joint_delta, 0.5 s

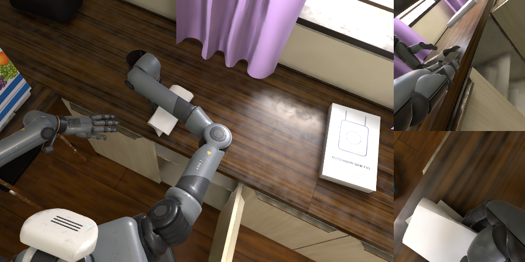R joints 58 62 -52 88 80 -106 -2, 542 -340 808, -60 -47 -64, 51 39 -77, 39, tips 17 19 123, 26 75 125, 6 75 125, -15 75 121. L joints 73 51 -76 102 112 -38 -46, 541 -45 776, 9 -21 -97, 9 98 -20, 28, tips 58 -103 74, 33 -142 96, 6 -153 101, -22 -144 97. Torso joints 492. Camera -48 -201 1883, 39 -19 -90, -33 -94 5

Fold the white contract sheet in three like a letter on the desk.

R530465502459494502492515t500490500i501510500m500510500r499510500 L500500500501500500500499t500500499i500500500m500500500
